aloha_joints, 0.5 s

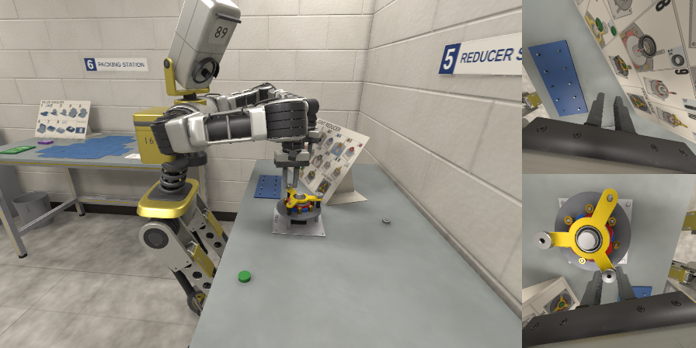R joints 102 24 -105 110 -83 77 165, 376 -49 117, 0 0 -100, -99 -14 0, 25. L joints 102 38 -103 98 -81 84 119, 460 161 148, 0 0 -100, 88 -48 0, 18. Torso joints 381. Base. Camera 275 -854 485, 0 93 -38, 100 0 1
[1.789, 0.670, -1.792, 1.704, -1.414, 1.468, 2.079, 0.17, 1.785, 0.418, -1.836, 1.917, -1.442, 1.341, 2.883, 0.23, 0.381, 0.000, 0.000, 0.000]

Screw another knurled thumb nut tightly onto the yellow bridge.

[1.789, 0.670, -1.792, 1.704, -1.414, 1.468, 2.079, 0.17, 1.784, 0.418, -1.838, 1.918, -1.445, 1.339, 2.886, 0.36, 0.381, 0.000, 0.000, 0.000]
